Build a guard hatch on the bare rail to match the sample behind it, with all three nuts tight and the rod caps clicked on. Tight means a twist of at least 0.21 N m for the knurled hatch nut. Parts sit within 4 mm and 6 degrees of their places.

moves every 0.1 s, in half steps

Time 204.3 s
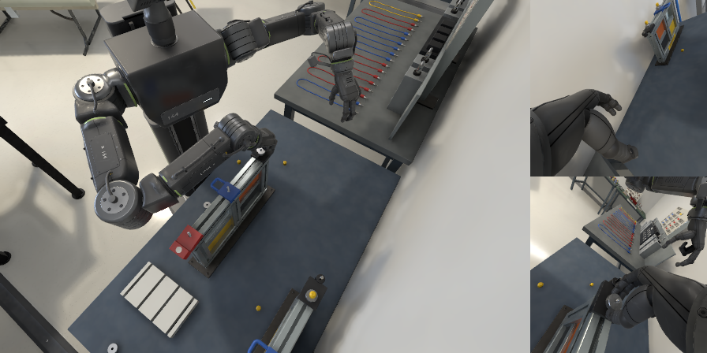C560 R500677377501600498573501568021t513523604i520557605m506556604r491536547l482535543e427645315 L558660404500600500455500589062t513498604i520424605m505423605r492467556l482467550e540642495

R496504501500608500500
R498502501500616500500e523454506
R498502501501612498500e537422514
R498500501499598498500e546398524
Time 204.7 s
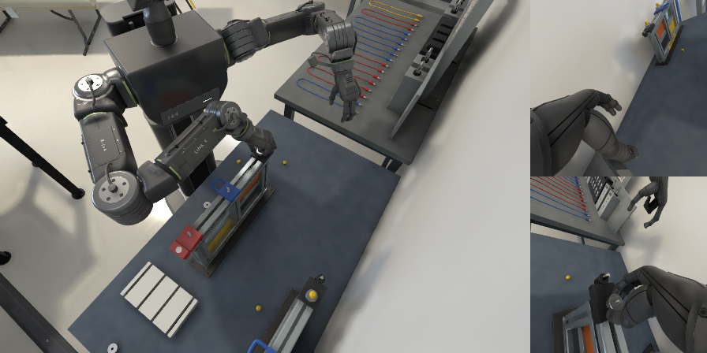C560 R500677377499600498599501514022t512522604i520556605m506556604r491536547l482535543e429637315 L558660404500600500455500589062t513498604i520424605m505423605r492467556l482467550e540642495

R498500501499566498500e538422523
hold
hold
R498502499
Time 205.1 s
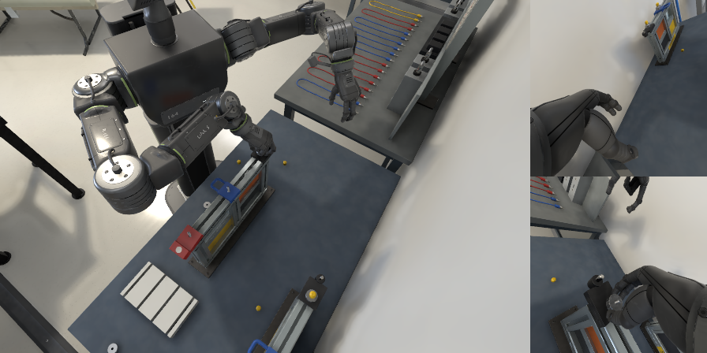C560 R500677377500600498599500486022t512522604i520556605m506556604r491536547l482535543e433627318 L558660404500600500455500589062t513498604i520424605m505423605r492467556l482467550e540642495

hold
Rt502509498i499496499m500497499
Rt501503500i500499500m500499500
Rt500499500i500501500m500501500
Rt500499500i500501500m500502500
Rt500498500i500502500m500502500
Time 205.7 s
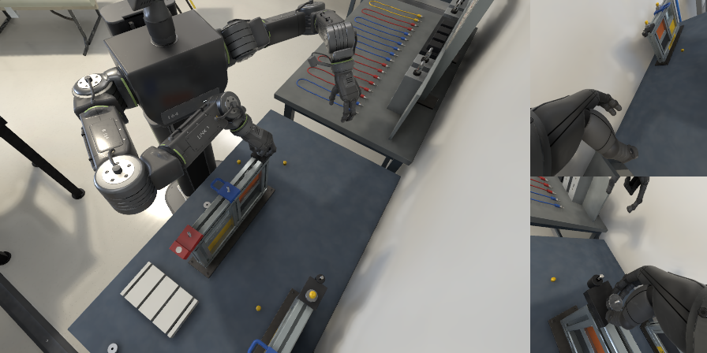C560 R500677377500600498599500486025t512520604i520557605m506557604r491536547l482535543e434627318 L558660404500600500455500589062t513498604i520424605m505423605r492467556l482467550e540642495

Rt500498500i500503500m500503500
Rt500494500i500507500m500506500r500499501l500500501
Rt501489500i500512500m500511501l501498502
Rt501488500i500512500m500512501r500498505l501498504
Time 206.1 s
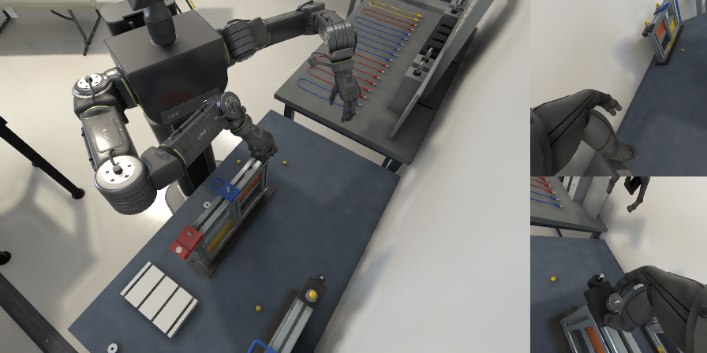C560 R500677377500600498599500486041t512513604i520566606m506566605r491535548l482534544e434627318 L558660404500600500455500589062t513498604i520424605m505423605r492467556l482467550e540642495

Rr500499504l500499503
Rm500505500l500500502
Rr500501503l500501503
hold
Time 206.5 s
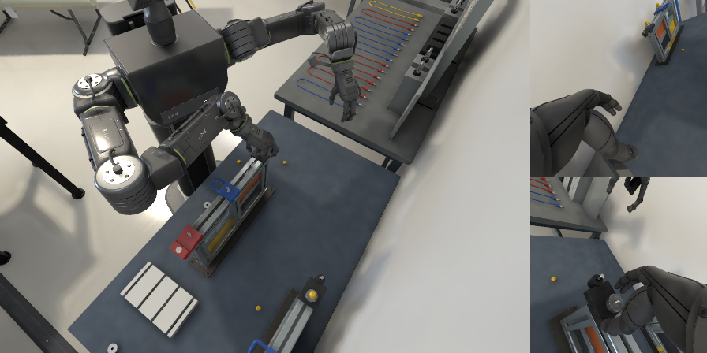C560 R500677377500600498599500486054t512506604i520572605m506572605r492535553l482533548e434627318 L558660404500600500455500589062t513498604i520424605m505423605r492467556l482467550e540642495

hold
R500498500r500500502l500500501
R516500498502500499500e505486505
R532500497504500499500e514474513
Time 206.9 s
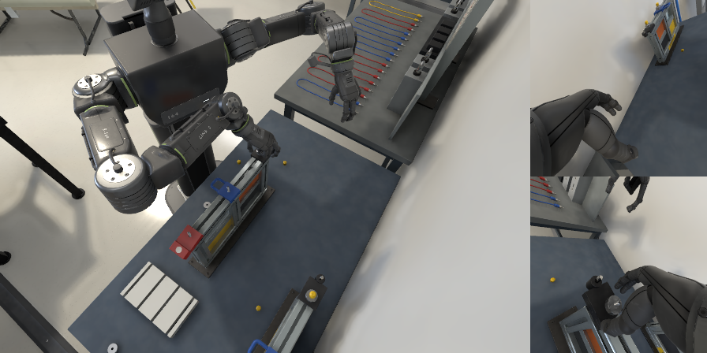C560 R502677376500600499599500486054t512506604i520572605m506573605r492535555l482533549e434627318 L558660404500600500455500589062t513498604i520424605m505423605r492467556l482467550e540642495

R538498510r500499501e524474518
R534498524501496498500e531488522
R533498522
R538498508499494498500t501507501
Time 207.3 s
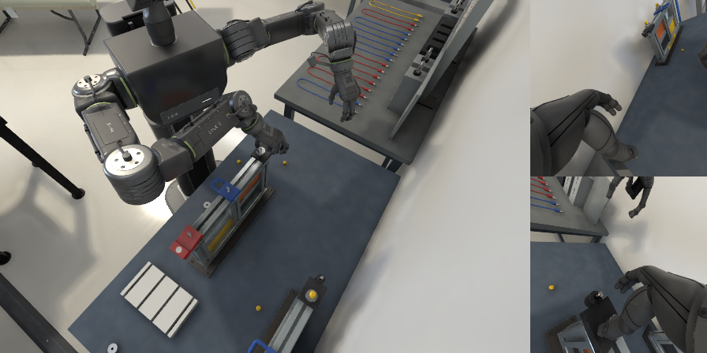C560 R507677379500600500599500487060t513500604i520572605m506573605r492534556l482533549e439624322 L557660404500600500455500589062t513498604i520424605m505423605r492467556l482467550e540642495

R534500486500494500500t500508501
R522500469500494500500t497509501
R501500458500494500500t496507500
R482500457499494498500t493504500
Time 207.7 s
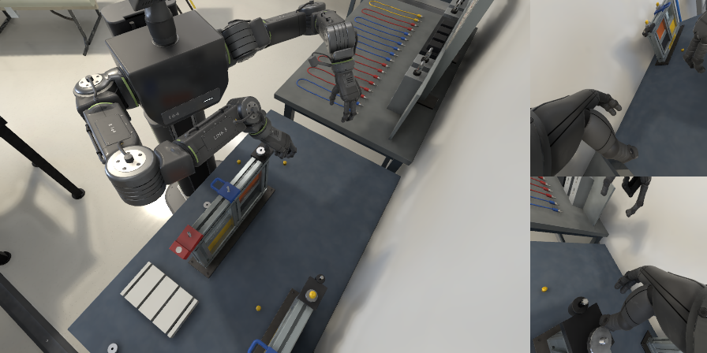C560 R512677376499600500600500491049t516511605i520572605m506573605r492534556l482533549e438624321 L558660404500600500455500589062t513498604i520424605m505423605r492467556l482467550e540642495

R465500472499494498500t494499499
R459500493499494498500t495495499
R464498519500494500500t498495499
R474498534500494500500t500495500
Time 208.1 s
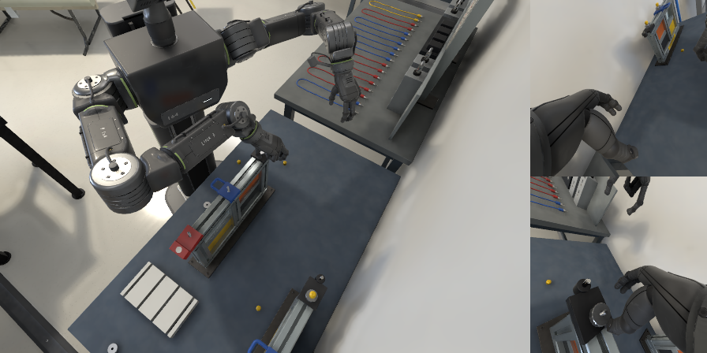C560 R506677374500600500600499495050t507510604i520572605m506573605r492534556l482533549e433625318 L558660404500600500455500589062t513498604i520424605m505423605r492467556l482467550e540642495

R492498544500494500500t503495500e523494514
R509500545500494500500t507495501e533494520
R524498535500494500500t511500501
R536498519500494500500t513505502
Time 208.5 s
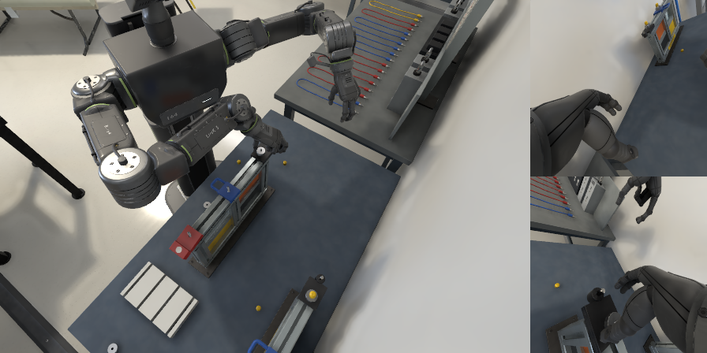C560 R507677380500600499600500499063t512497604i520572605m506573605r492534556l482533549e437624320 L557659404500600500455500589062t513498604i520424605m505423605r492467556l482467550e540642495

R540498493500494500500t510510501e512518505
R530500473t503511500
R509500458502496499500t499509500
R486500458501494498500t496506500
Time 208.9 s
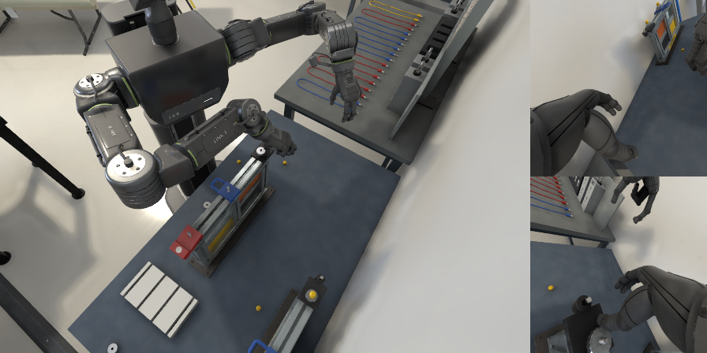C560 R512677376500600500600500502049t520511604i520572605m506573605r492534556l482533549e438626320 L558660404499600500455500589062t513498604i520424605m505423605r492467556l482467550e540642495

R469500471499494498500t494501500
R459500489500494500500t493496500
R459500509500494500500t493490500
R467502530500492500500t497485501
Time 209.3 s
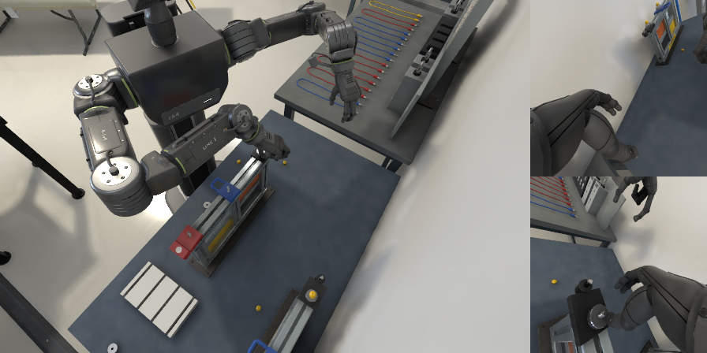C560 R507677374500600500600500506044t508517603i520572605m506573605r492534556l482533549e432627317 L558660404500600500455500589062t513498604i520424605m505423605r492467556l482467550e540642495

R481500545t501484501
R500500550500494500500t507486501
R520498540500494500500t512493501
R535500521500494500500t512501501
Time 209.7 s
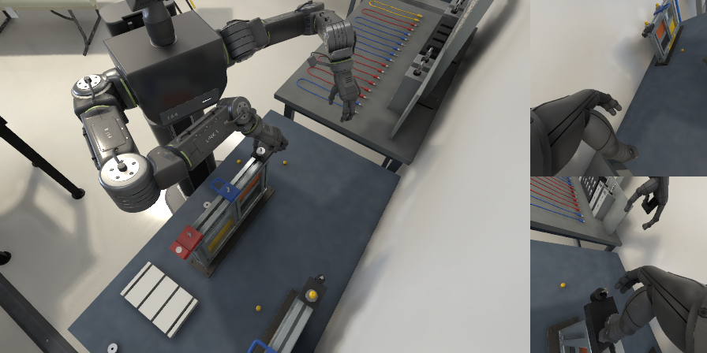C560 R506677381500600500600500509064t509496604i520572605m506573605r492534556l482533549e436627319 L557660404500600500455500589062t513498604i520424605m505423605r492467556l482467550e540642495

R538500495500496500500t508505501
R528500473500496500500t503507500
R510498460500494500500t498508500
R492498457499494498500t496508500
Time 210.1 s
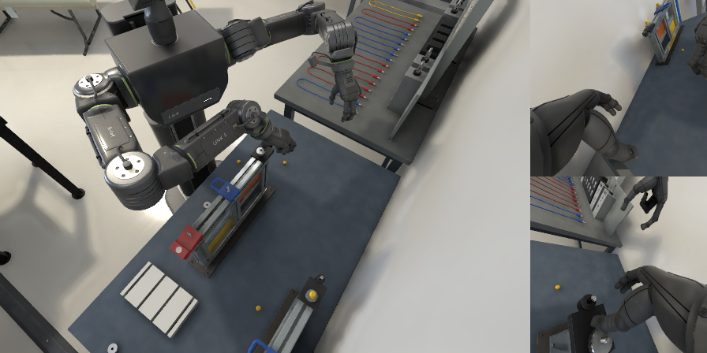C560 R512677378500600500599500513053t527507604i520572605m506573605r492534556l482533549e437628320 L558660405500600500455500589062t513498604i520424605m505423605r492467556l482467550e540642495

R476500465499494498500t491504501e462496477
R461502480500492500500t488497501
R455504502500492500500t488489501
R458504522500492500500t486482501
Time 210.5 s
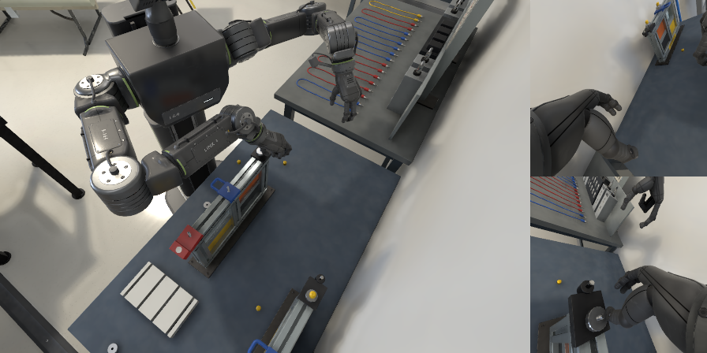C560 R508677375500600500599500516036t511524603i520572605m506573605r492534556l482533549e432627317 L558660404500600500455500589062t513498604i520424605m505423605r492467556l482467550e540642495

R472504541500494500500t490476500
R489504551500494500500t498473500
R511502545500494500500t506479500
R529500529500494500500t512491501
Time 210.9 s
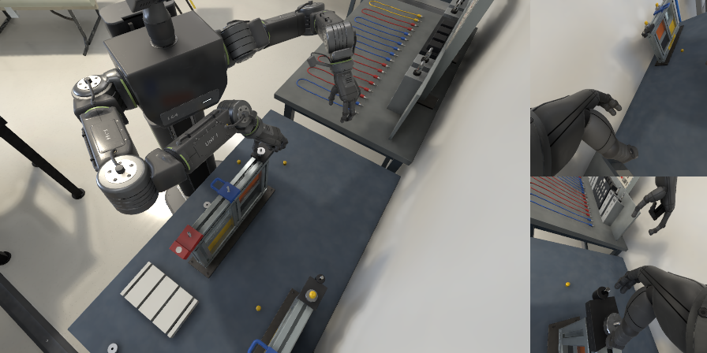C560 R506678381500600500598500520065t499495601i520572605m506573605r492534556l482533549e435627319 L557660404500600500455500589062t513498604i520424605m505423605r492467556l482467550e540642495

R536498502500494500500t515500502
R534500482499494498500t512509502
R521500465499494498500t504514502
R503500458499494498500t497516501
